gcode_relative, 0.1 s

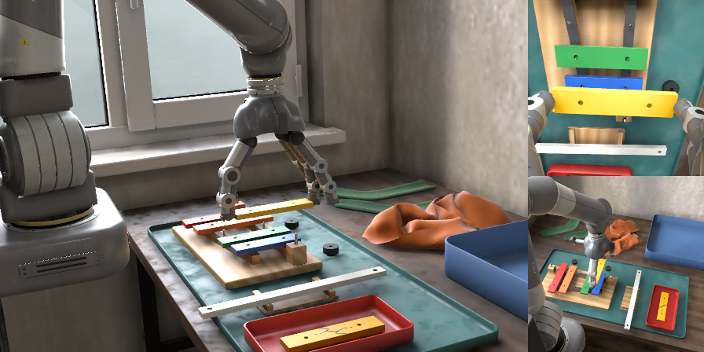R 407 -66 877, 1 -1 -100, 100 2 1, 132, tips 0 -80 177, 30 105 172, 0 76 180, -30 95 176. Camera 22 -1067 1197, 34 91 -25, 93 -36 -5

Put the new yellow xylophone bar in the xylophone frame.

G91 G1 X-4.6 Y15.3 Z-0.5 A0.1 B0.1 C0.3 S117.7
